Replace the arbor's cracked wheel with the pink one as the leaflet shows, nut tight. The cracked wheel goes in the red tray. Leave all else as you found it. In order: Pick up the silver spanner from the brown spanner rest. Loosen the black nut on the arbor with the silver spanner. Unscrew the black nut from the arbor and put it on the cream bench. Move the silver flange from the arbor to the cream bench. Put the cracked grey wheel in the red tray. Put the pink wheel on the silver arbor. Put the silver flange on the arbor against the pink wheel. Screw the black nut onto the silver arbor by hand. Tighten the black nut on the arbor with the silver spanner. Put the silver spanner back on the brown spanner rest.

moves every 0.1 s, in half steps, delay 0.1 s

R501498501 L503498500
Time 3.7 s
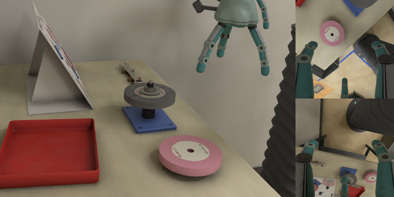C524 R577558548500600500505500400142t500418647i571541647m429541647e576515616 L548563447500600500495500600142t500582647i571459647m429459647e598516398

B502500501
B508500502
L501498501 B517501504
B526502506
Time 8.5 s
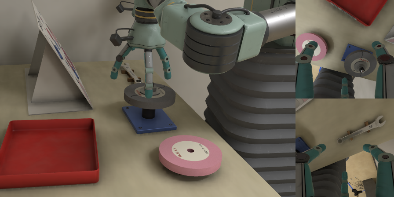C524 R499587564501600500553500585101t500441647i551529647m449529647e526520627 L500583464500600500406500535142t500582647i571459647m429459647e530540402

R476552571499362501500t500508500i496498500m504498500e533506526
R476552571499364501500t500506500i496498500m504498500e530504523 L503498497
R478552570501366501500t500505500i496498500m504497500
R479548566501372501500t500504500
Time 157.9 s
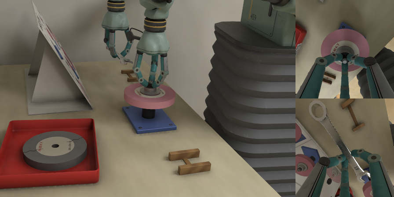C524 R474594555500600500576500435009t500495645i524512646m496503645e513530613 L506594492500600499528501596014t500515646i513493646m487493646e518512427

L503494497500620500500
L503494497500574500500
hold
hold
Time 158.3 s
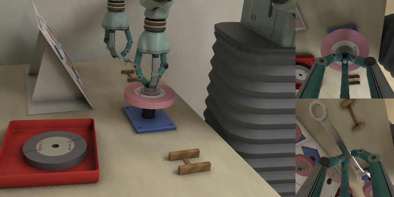C524 R474594555500600500576500435009t500495645i524512646m496503645e513530613 L506594492500600499579501561014t500515646i513492646m487493646e519509428

hold
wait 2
L503494497500498500500t500492497i491507495m511504495
L503490497500496500500t500497499i497502499m504501499
L503474497500494500500t500501500i501500500m499500500
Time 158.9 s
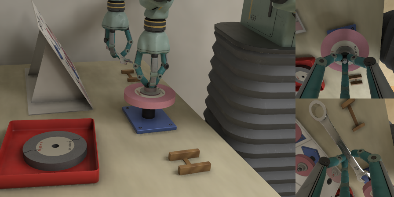C524 R474594555500600500576500435009t500495645i524512646m496503645e513530613 L506594492500600499580501560014t500515646i513492646m486493646e519509428

L501460493500488500500
L500458480500464500500t500501499i501499499m499499499
L498466468500434500500t500503500i503498500m497498500
L496476455501404501500t500511500i510494500m490493500
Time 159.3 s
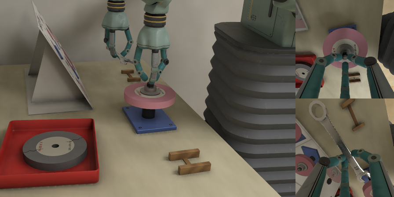C524 R474594554500600500576500435009t500495645i524512646m496503645e513530613 L505590491500600499577501564016t500516646i514492646m486493646e519506427

R503496494 L492480445501384501500t500505500i504498500m496497500
R504496479500496500500 L492484439501374501500t500510500i510495500m491494500
R505496455500492500500 L493486438500370500500t500504500i504498500m496497500
R505496416500484500500 L493486438500368500500t500512500i511494500m490493500
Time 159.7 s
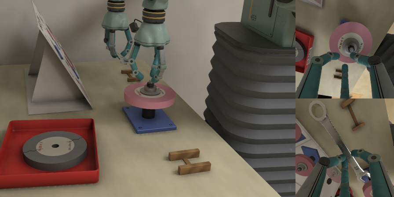C524 R474594554500600500576500435009t500495645i524512646m496503645e513531613 L504587484500600500534500594032t500525646i520488646m479489646e522506419

R507498382500478500500 L493486438500368500500t500504500i504498500m496497500
R508498356500472500500 L491486437500366500500t500510500i510494500m491494500
R511498344500470500500 L491486437500366500500t500504500i504498500m496498500
R518500351500472500500 L490486438500368500500t500511500i510494500m490494500
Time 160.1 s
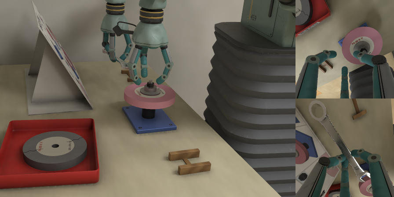C524 R475595537501600500583500444009t500495645i524512646m496503645e504531598 L502585474500600500459500591055t500536646i531482646m470482646e527509409

R527500371500478500500 L492486442500376500500t500504500i503498500m496498500
R537502403 L493488452499396501500t500511500i509494500m490495500
R541502434 L496490463499420501500t500516500i514492500m486492500
R533502462 L499494477499450501500t500523500i521488500m480488500
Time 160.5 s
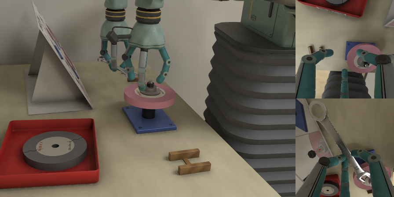C524 R478595518501600501588500453009t500495645i524512646m496503645e499532584 L501584465500600500414500550073t500546647i538478647m461478646e530511402

R521500481499498501500 L501494490500472500500t500524500i524487500m477487500
Lt500526500i520488501m480488501
Lt500517500i516491499m484491499
R503496500 Lt500507500m491495499
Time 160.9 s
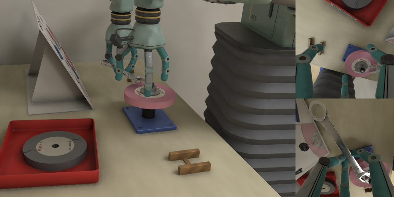C524 R481596515500600501589500454009t500495645i524512646m496503645e499533582 L500583463500600500407500536128t500573647i562464647m438464647e531511401

L503498500t500503499
hold
Lt500501500
R503496503
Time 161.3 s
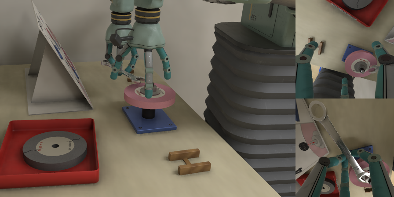C524 R481596514500600500589500454009t500495645i524512646m496503645e499533582 L500583463500600500406500535142t500583646i571459646m429459646e531511401

hold
hold
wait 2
R514496500500506500500
R527496498500512500500
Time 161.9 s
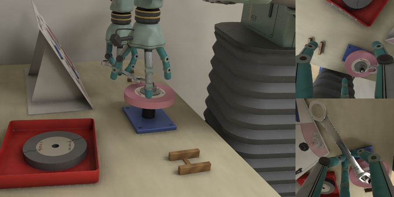C524 R481596515500600500589500454009t500495645i524512646m496503645e499533583 L500583463500600500406500535142t500582647i571459646m429459646e531511401

R532496495500514500500
R530496492
R524496490500506500500
R521498487
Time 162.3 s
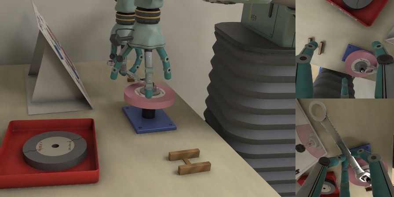C524 R485596514500600500586500449009t500495645i524512646m496503645e499534583 L500583463500600500406500535142t500582647i571459646m429459646e531511401

R517498488
R515498490
R513496493
R513496493
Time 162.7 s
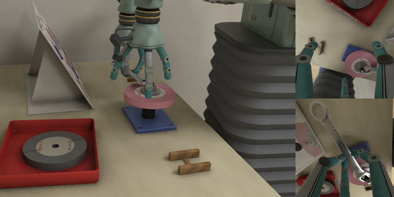C524 R487596512500600500586500448009t500495645i524512646m495503645e499534582 L500583463500600500406500535142t500582647i571459646m429459646e531511401

R510496493
R510496493
hold
hold
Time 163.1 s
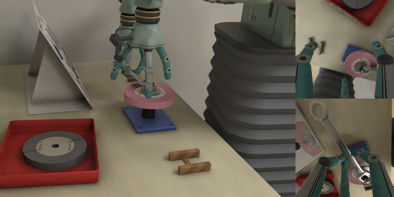C524 R488596511500600500586500448009t500494645i524512646m495503645e498534581 L500583463500600500406500535142t500582647i571459646m429459646e531511401

Ri470485483
hold
hold
hold
R507498496
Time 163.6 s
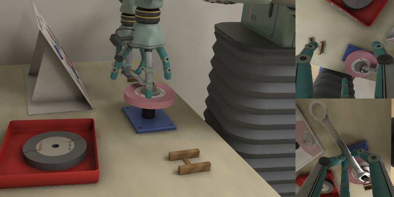C524 R489596511500600500586500448009t500495645i524512646m495503645e498534580 L500583463500600500406500535142t500582647i571459646m429459646e531511401

R511498491
R515498490
R518496487
R518496487
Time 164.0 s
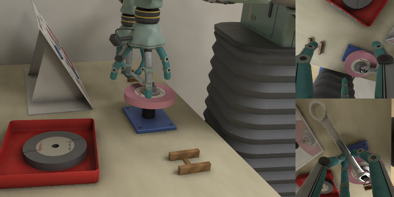C524 R489596510500600500586500448009t500494645i525511646m495502645e498535580 L500583463500600500406500535142t500582647i571459646m429459646e531511401

R517494488500502500500
R520496497500510500500
R523496505500522500500
R526496511500530500500
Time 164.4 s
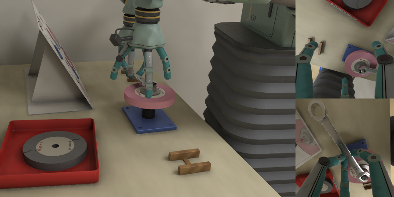C524 R491596509500600500584500446009t500494645i525511646m495502645e498535579 L500583463500600500406500535142t500582647i571459646m429459646e531511401

R529496513500536500500
R531496513500536500500
R534496513500538500500
R536496512501538499500
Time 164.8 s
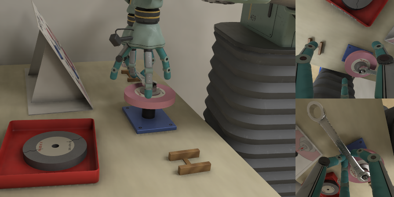C524 R494596511499600500572500431009t500494645i525511646m495502645e499537581 L500583463500600500406500535142t500582647i571459646m429459646e531511401

R538496512501538499500
R540496510501538499500
R541496509501538499500
R543496508500538497500
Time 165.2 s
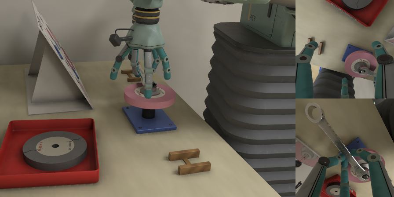C524 R497596513499600500560501420010t500493645i525510646m495502645e499538583 L500583463500600500406500535142t500582647i571459646m429459646e531511401

R543496508500536497500
R537498505500528497500
hold
hold
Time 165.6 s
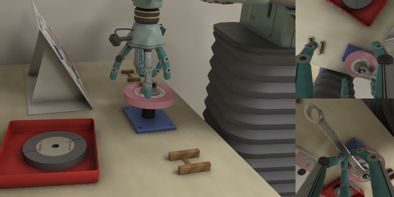C524 R500596514499600500544500410010t500493645i525509646m495502645e500541584 L500583463500600500406500535142t500582647i571459646m429459646e531511401

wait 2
R520496500
hold
R523496499503502497500
R524496501503506497500
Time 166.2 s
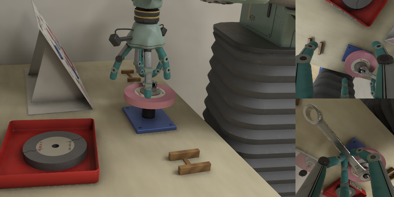C524 R500596514499600500543500410010t500493645i525509646m495502645e500541584 L500583463500600500406500535142t500582647i571459646m429459646e531511401

hold
hold
hold
hold
